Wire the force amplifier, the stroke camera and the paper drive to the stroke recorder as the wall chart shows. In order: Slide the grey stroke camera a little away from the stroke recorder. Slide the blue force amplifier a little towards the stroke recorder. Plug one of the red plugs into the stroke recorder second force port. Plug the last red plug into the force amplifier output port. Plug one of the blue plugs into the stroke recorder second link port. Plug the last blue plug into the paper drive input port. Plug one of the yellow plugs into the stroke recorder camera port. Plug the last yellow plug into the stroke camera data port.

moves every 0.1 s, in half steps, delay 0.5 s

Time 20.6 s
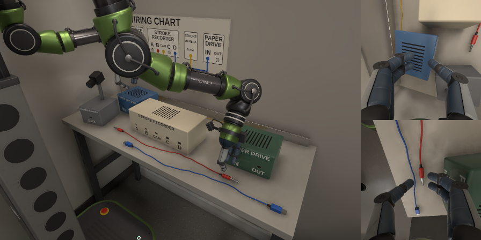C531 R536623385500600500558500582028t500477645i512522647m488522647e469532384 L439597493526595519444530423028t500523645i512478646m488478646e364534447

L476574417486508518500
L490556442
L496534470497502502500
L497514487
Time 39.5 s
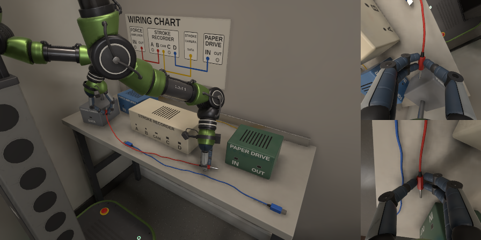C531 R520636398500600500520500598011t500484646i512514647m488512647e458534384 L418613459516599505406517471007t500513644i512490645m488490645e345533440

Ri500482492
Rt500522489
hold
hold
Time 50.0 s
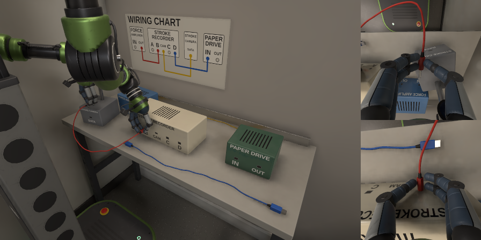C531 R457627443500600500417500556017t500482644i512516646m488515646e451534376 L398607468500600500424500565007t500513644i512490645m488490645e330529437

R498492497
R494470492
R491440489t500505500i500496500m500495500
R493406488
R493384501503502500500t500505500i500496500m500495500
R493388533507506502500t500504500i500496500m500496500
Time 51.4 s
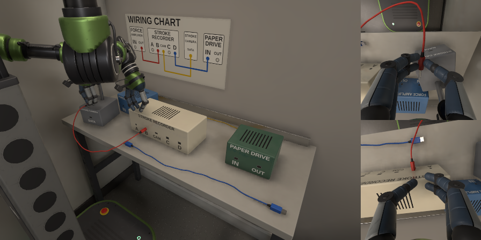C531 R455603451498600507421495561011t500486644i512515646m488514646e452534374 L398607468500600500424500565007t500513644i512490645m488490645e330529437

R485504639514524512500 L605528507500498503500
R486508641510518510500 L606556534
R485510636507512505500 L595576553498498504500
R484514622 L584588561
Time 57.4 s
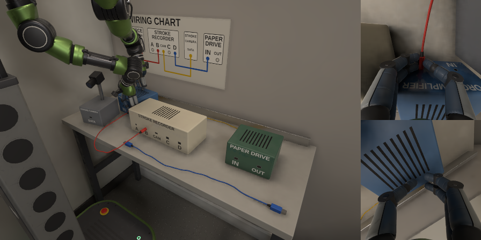C531 R447610520493595529451472583013t500484645i512515647m488515647e447509444 L437627486499600500425499566006t500513643i512489645m488490645e378532450

Rt500483505
hold
hold
L502500499500500500500
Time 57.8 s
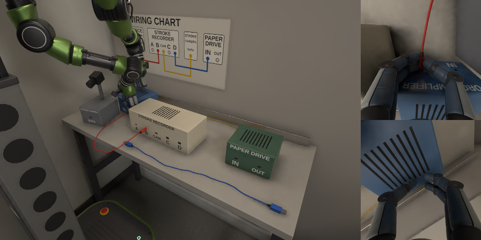C531 R447610520493596528451472583014t500484645i512515647m488515647e447509444 L437627486500600501425500566006t500513643i512489645m488490645e377533450

hold
hold
hold
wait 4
Lt500480490i500516493m500515493
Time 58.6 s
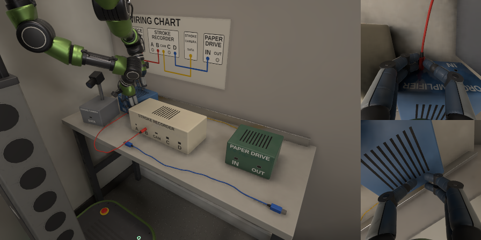C531 R447610520493596528452472583014t500484646i512515647m488515647e447509444 L437627486500600501425500566006t500513643i512489645m488490645e377533449

L499500496t500494498i500505499m500505499
L498498494t500501500i500499500m500499500
L498498494498500501500t500502500i500498500m500498500
Lt500503499i500497499m500497499
Lt500504500i500495500m500495500
Lt500507501i500492501m500492501
Lm500493501
Lm500495501
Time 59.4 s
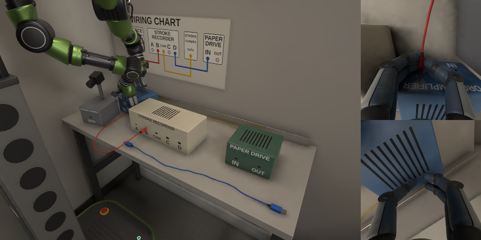C531 R447610520493596528452472583014t500484646i512515647m488515647e447509444 L437627485501600501425500566010t500515644i512488646m488488646e377533449

Li500497500m500497501
Rt500483504 Lt500501501
hold
L499496498m500499500
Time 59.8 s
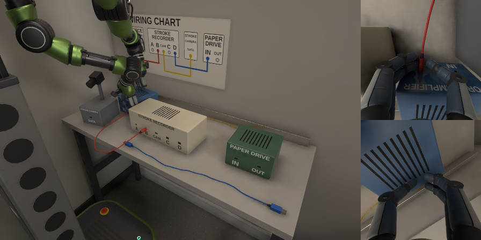C531 R447610520493596528452472583014t500484646i512515647m488515647e447509444 L436627485500600500425500566021t500520644i512482646m488483646e377533449

L493476491500498500500
R506514488 L481454479500494500500
R514498479501496502500 L458438459500482500500
R526484465504492505500t500479504i500504500m500504500 L437432443500472500500
R554488437506482511500t500476502i500507500m500507500 L427436430500462497500
R577500411511472517500t500480500m500507500 L428440425501460494500
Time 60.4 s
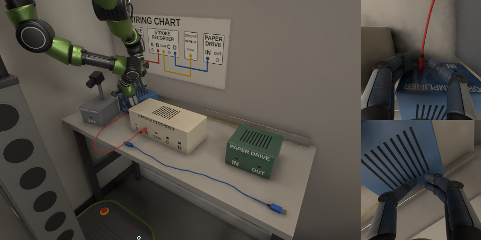C531 R447610520493596528452472583014t500484646i512515647m488515647e447509444 L436627485500600500425500566028t500523646i512478646m488479647e377533449

R598516395515464522500t500488499 L442448426500460484500
R601530390516460523500t500493499 L457454432500462477500
R595552397517460525500t500494500 L460462437497462474500
R581566418519462524500t500506500 L454468442496462475500
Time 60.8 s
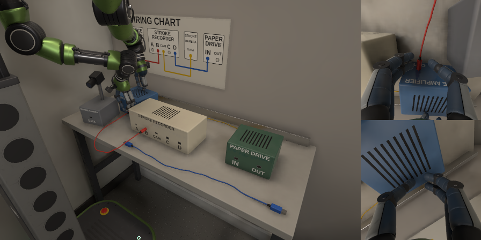C531 R449609519491596528450471582021t500477648i512515647m488515647e448514439 L431618480500600500420500560028t500523646i512478646m488478647e367534446

R555574447516472518500t500513499 L438476444495460481500
R526582472513482510500t500513499 L424482445493456488500
R503578490 L406488449491454495500
R491568502503496500500t500504499 L393492452490454500500
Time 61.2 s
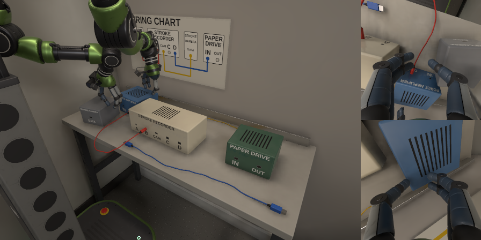C531 R462609504476592531441461570040t500465647i512521647m488522647e455527417 L421609468508600502409506540028t500523646i512478646m488478647e351534442

R485548510 L381494456492456506500
R480528513 L377496457490456510500
R477512516 L374500459491458515500
R477504516 L376506465492458519500
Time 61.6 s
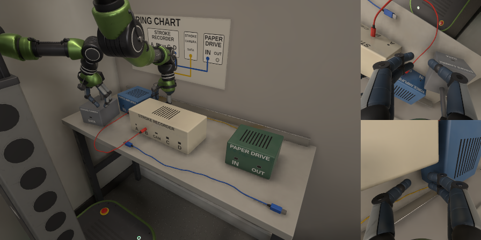C531 R472621494459585533435447555032t500473646i512522647m488522647e460529410 L412604459519598503403518518028t500523646i512478646m488478647e335531440

R477500516 L391520474493460521500
R477500516i500504501 L410536487493460523500
Rm500507501 L444550501494464518500
R482502512i500510502m500510502 L474556513496470511500
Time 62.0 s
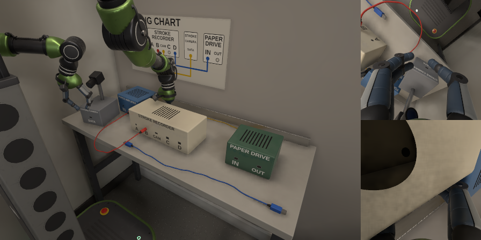C531 R470631495458584534434446553028t500477645i512522647m488522647e461526417 L394603452517599503402517492028t500523646i512478646m488478647e319525437

Ri500512503m500512503 L491542515497480505500
Ri500513503m500513503 L497524510500490503500
R488500507i500514503m500514503
Ri500515503m500514503
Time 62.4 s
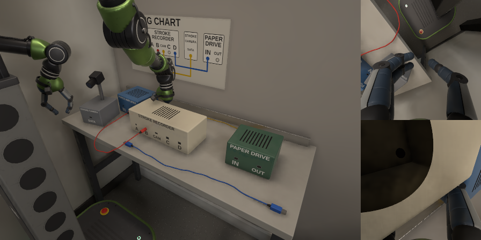C531 R468631497458584534435446553021t500477645i512515645m488515645e461525419 L375606448505600502405505468028t500523646i512478646m488478647e311519429

Ri500515502m500514502
Ri500515502m500514502
hold
L496500498
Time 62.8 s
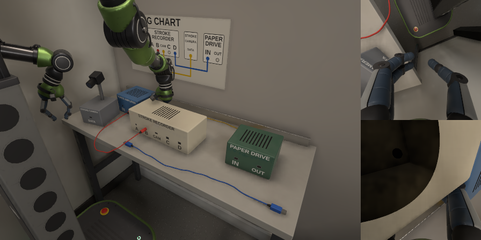C531 R467631498458584534435445553022t500477645i512516645m488516645e461525420 L372613449500600500411500455028t500523646i512478646m488478647e317521423

Ri500512501
L496502498
Ri500510501m500508501
Rm500507501
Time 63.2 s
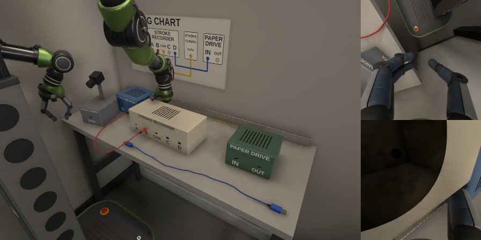C531 R467632498458584534435446553027t500477645i512521647m488522647e461525420 L372613450499600500411500455028t500523646i512478646m488478647e317521423

Rm500506501
Ri500509501
Rm500505501
R500488500
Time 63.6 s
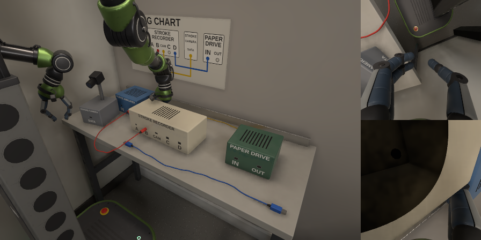C531 R467632498458584534435446553030t500477645i512523647m488525647e461525420 L372613449499600500411500455028t500523646i512478646m488478647e317521423

R513470490i500508501m500504500
R522440483
R526406475499502498500i500505501m500499500
R523382474494506499500i500496499m500495499
R517368476490514500500i500493499 L500498497
R518382468484524502500i500492499m500496499
R524410446478532502500
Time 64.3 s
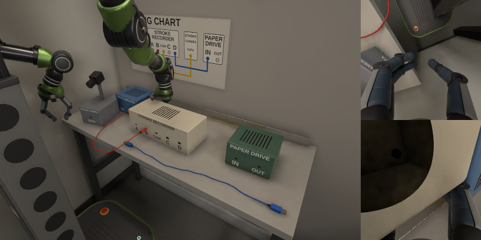C531 R467630498458584534434446553032t500477645i512526647m488527648e461526419 L372614449499600500411500455028t500523646i512478646m488478647e317521423

R534444417474536503500
R542470395473540501500
R548486380473542501500
R551494371473542501500
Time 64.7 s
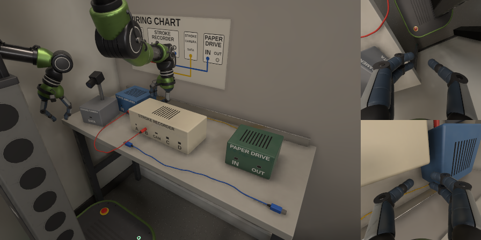C531 R471613494460585533436448556032t500477645i512527647m488524647e459530407 L371614449500600500411500455028t500523646i512478646m488478647e317521423

R555498370476542499500
R561500373479544496500
R566502377484544492500
R572502382486544488500
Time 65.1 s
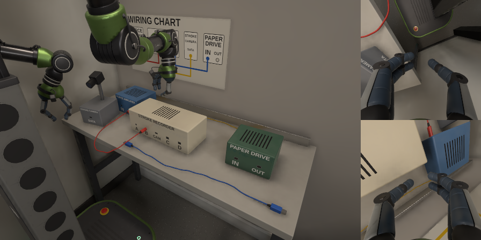C531 R476602483465589529449456574028t500477645i512522647m488523646e458532399 L371614450500600500411500455028t500523646i512478646m488478647e317521423

R574504381487544487500
R576504379489542486500
R571504377487542487500
R569502377487542487500
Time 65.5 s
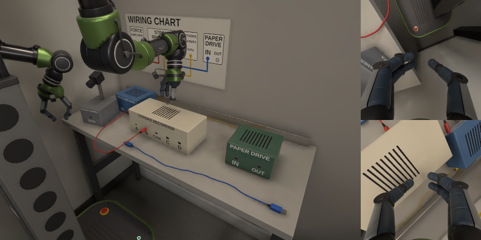C531 R485601462472593525469467589028t500477645i512522647m488523646e455534388 L371614449500600500411500455028t500523646i512478646m488478647e317521423

R565502375486542488500
R561500373484542490500
R555502373483544491500
R549506375483544491500
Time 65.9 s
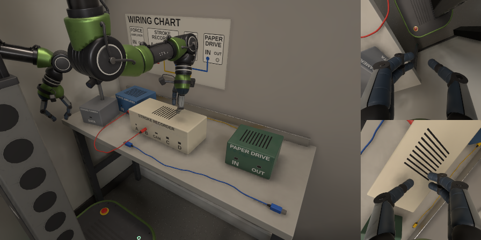C531 R497602443484596524490475596028t500477645i512522647m488523646e451534380 L371614449500600500411500455028t500523646i512478646m488478647e317521423

R538516386482546494500
R523530403483546498500
R505548425483546501500
R482568451484546505500
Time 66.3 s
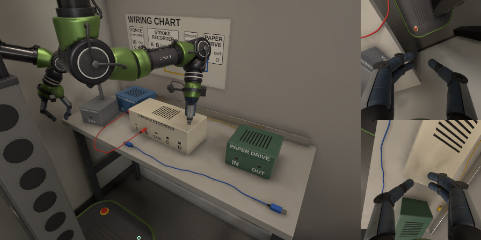C531 R508602422495598519512481597028t500477645i512522647m488523646e446534376 L371613449500600500411500455028t500523646i512478646m488478647e317521423

R453574476485542504500
R419568498488534504500
R402550511491522502500
R398528516496512501500
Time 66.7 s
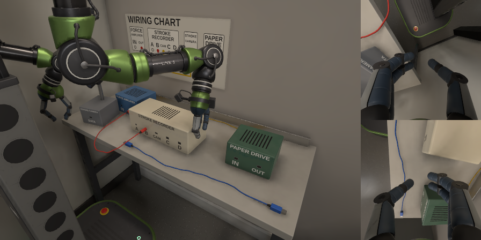C531 R515604403502599511537489592028t500477645i512522647m488523646e444534377 L371613449500600500411500455028t500523646i512478646m488478647e317521423

R422512514
R452502507
R480500503
hold
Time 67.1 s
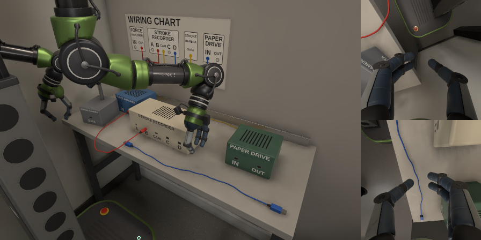C531 R509616397501600502558498581028t500477645i512522647m488523646e444534377 L372613449500600500411500455028t500523646i512478646m488478647e317521423

hold
hold
hold
B500495500
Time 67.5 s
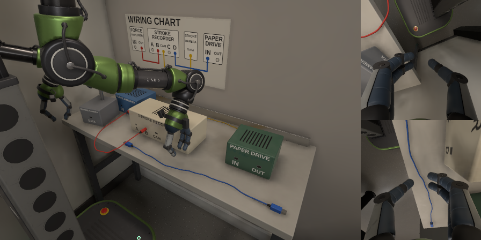C531 R495619399501600499562500578028t500477645i512522647m488523646e437533372 L371614449500600500411500455028t500523646i512478646m488478647e317521423

B501486500
B501475500
B501465500
B501456500
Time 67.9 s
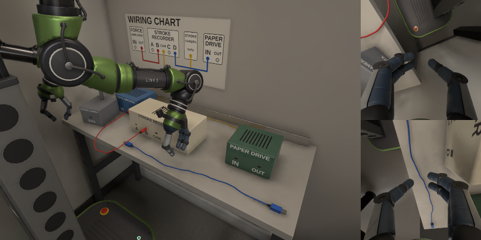C531 R495619400501600500562500578028t500477645i512522647m488523646e437533372 L371613449500600500411500455028t500523646i512478646m488478647e317521423

B502449500
B502443500
B503439501
B503437501
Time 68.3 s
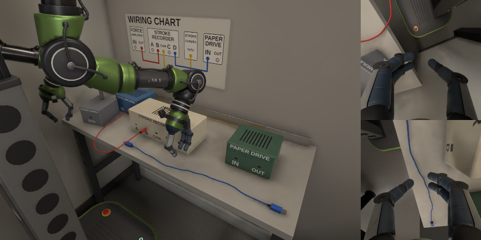C531 R498619397501600500562500578028t500477645i512522647m488523646e441533369 L375614447500600500411500455028t500523646i512478646m488478647e322521420

B502436500
B502436500
B502439500
B502444500
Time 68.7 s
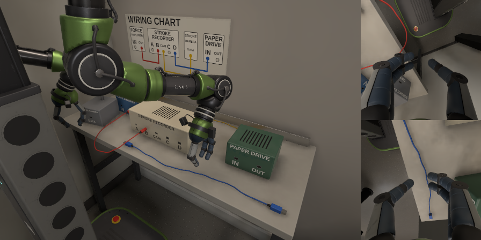C531 R517619385501600500562500578028t500477645i512522647m488523646e459533357 L394613435500600500411500455028t500523646i512478646m488478647e340521409

B502449500
B502456501
B502465500
B501475500
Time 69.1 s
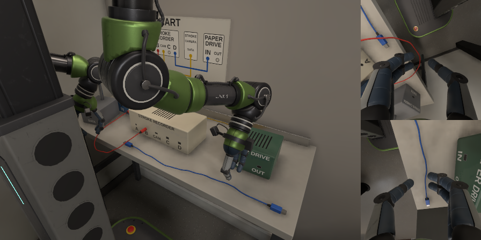C531 R540619370501600500562500578028t500477645i512522647m488523646e482533342 L417614420500600500411500455028t500523646i512478646m488478647e363521393

B500485500
hold
hold
hold
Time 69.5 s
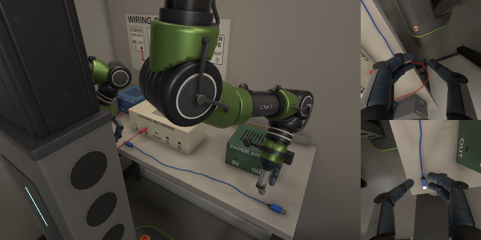C531 R558620359501600500562500578028t500477645i512522647m488523646e501533330 L434613408499600501411500455028t500523646i512478646m488478647e382521381

hold
hold
hold
hold
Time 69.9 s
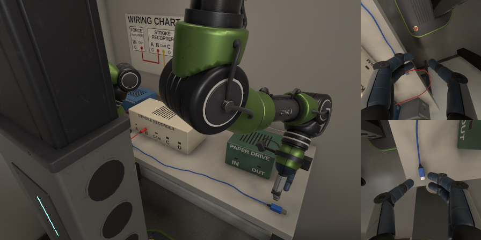C531 R566620354500600500562500578028t500477645i512522647m488523646e507533326 L442613403499600500411500455028t500523646i512478646m488478647e388521377

hold
hold
R500524500500496500500
R501548502500490500500
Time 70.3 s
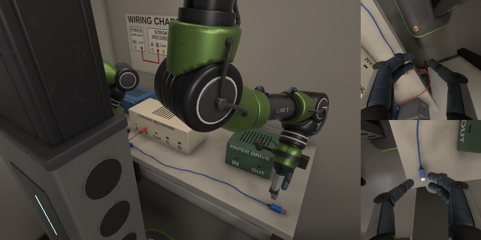C531 R565619354501600500562500578028t500477645i512522647m488523646e507533326 L441614404500600500411500455028t500523646i512478646m488478647e388521377

R503566500501488502500
R503568500501488502500
R502558499
R502546499
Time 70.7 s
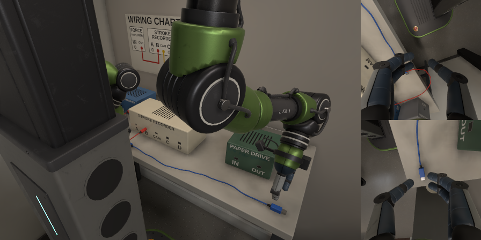C531 R565619354501600500562500578028t500477645i512522647m488523646e507533326 L442613403500600500411500455028t500523646i512478646m488478647e388521377

R500534500
R500524500
R500514500
hold
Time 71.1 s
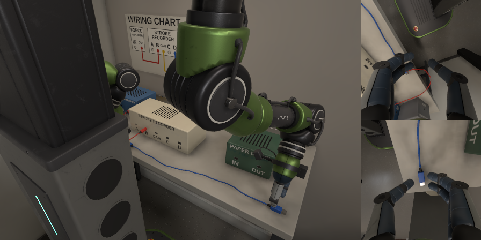C531 R565628354500600500558500582028t500477645i512522647m488523646e511533328 L442613403500600500411500455028t500523646i512478646m488478647e388521377

hold
hold
hold
R502500499500498500500
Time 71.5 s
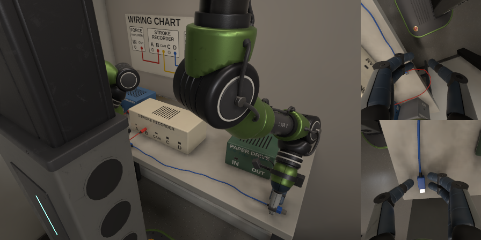C531 R566635354500600500556500583028t500477645i512522647m488523646e514534330 L442613403500600500411500455028t500523646i512478646m488478647e388521377

R503500498
R504504499
R503506498
R502506499
hold
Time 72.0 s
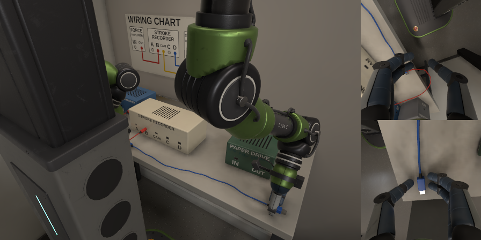C531 R566636354500600500556500583028t500477645i512522647m488523646e514534330 L442613403500600500411500455028t500523646i512478646m488478647e388521377

hold
Rt500504500i500495500m500495500
hold
Ri500495500
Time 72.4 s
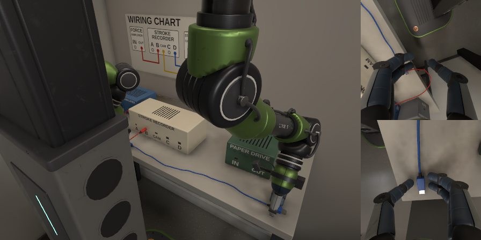C531 R566637354500600500556500583028t500477645i512522647m488523646e515534330 L442613403500600500411500455028t500523646i512478646m488478647e388521377

Rt500504500i500495500m500495500
Rt500504500i500495500
Rt500504500i500495500m500495500
Rt500504500i500495500m500495500
Rt500501500i500495500m500495500
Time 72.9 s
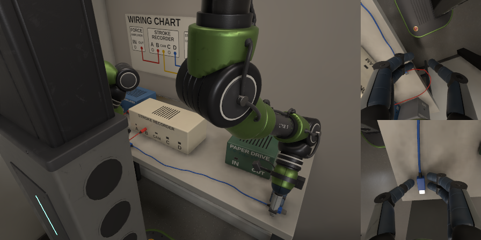C531 R566637354500600500556500583025t500478645i512520647m488520646e515534331 L442614403500600500411500455028t500523646i512478646m488478647e388521377

Rt500504499i500497499m500497499
Rt500513495i500491496m500491496
Rt500522489i500484492m500485492
Rt500524488i500482492m500483492
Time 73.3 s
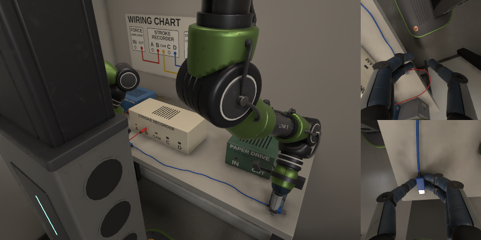C531 R566637354500600500556500583015t500482645i512514647m488515646e515534331 L442614403500600500411500455028t500523646i512478646m488478647e388521377

Ri500482492m500483492
hold
hold
R502498499 L509504508500494500500
R503494498 L516508518500486500500
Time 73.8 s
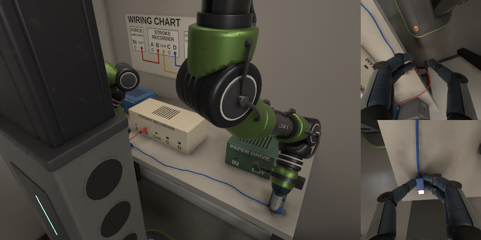C531 R566637354500600500555500583011t500484644i512512646m488512646e515534331 L442614403500600500411500455028t500523646i512478646m488478647e388521377

R506488495 L526514530500478500500
R512484493 L532518538500472500500
R520484487 L538520542500468500500
R531484481 L539520543500466500500
R540486476497500500500 L537520544500466500500
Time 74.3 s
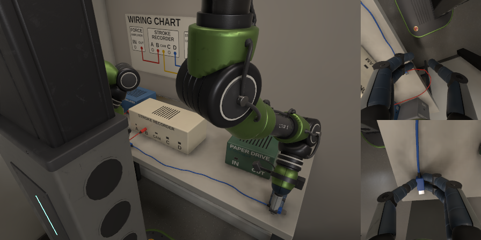C531 R566637354500600500555500583010t500485644i512512646m488512646e515534331 L442614404500600500411500454028t500523646i512478646m488478647e388521377

R545488473 L539520546500464500500
R546488471 L539522546500466500500
R548488470 L537520544502466499500
R542490472 L532518538502470499500
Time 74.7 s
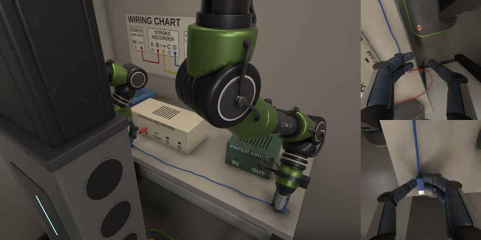C531 R569634352500600500556500583010t500485644i512512646m488512646e514534331 L448617410500600500420500440028t500523646i512478646m488478647e397525375

R536492477 L526514530500476500500
R522494486 L518510519500484500500
hold
hold
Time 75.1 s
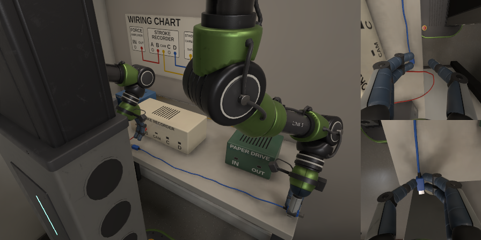C531 R576632348500600500556500583010t500485644i512512646m488512646e517534333 L454620417499600500433499425028t500523646i512478646m488478647e407529377

hold
hold
L500520500500496500500
L500542500499490498500
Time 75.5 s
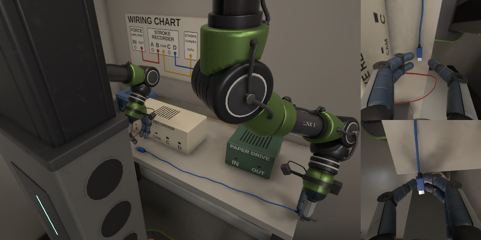C531 R582631344500600499555501583010t500485644i512512646m488512646e520534334 L459623422499600500444500417028t500523646i512478646m488478647e414531381

L503554500499488498500
L502552499500490497500
L500542500502494499500
L499534498
L499528498
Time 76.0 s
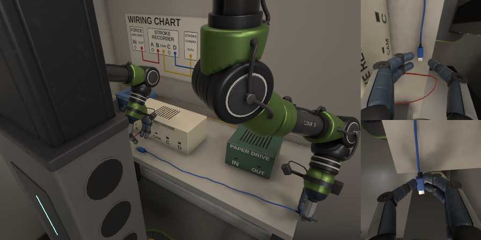C531 R582631344500600499555501583010t500485644i512512646m488512646e520534334 L459623423500600500445500417028t500523646i512478646m488478647e415531381

L499522498
Rt500521490i500481491m500482492
hold
hold
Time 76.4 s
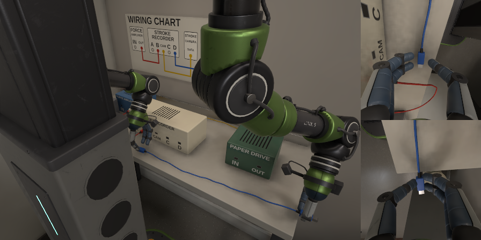C531 R582631344500600499555501583010t500485644i512512646m488512646e520534334 L460632423501600500450500414028t500523646i512478646m488478647e418532384

hold
L499500498
L500500497
L500504497
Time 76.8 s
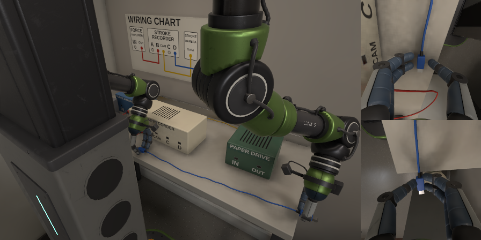C531 R582631344500600499555501583010t500485644i512512646m488512646e520534334 L459636423500600500450500413028t500523646i512478646m488478647e419533385

L502506499
hold
L500506500500500500500
hold
Lt500496500i500504500m500504500
hold
Lt500495500i500504500m500504500
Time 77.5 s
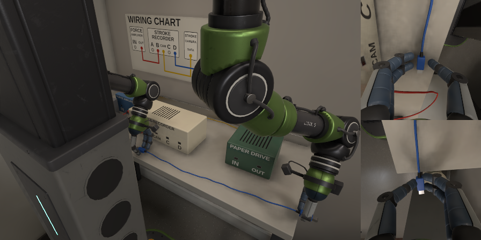C531 R582631344500600499555501583010t500485644i512512646m488512646e520534334 L460636422500600500450500413028t500523645i512478646m488478647e419533386

Lt500495500i500504500m500504500
Li500504500m500504500
Lt500495500i500504500m500504500
Li500504500m500504500
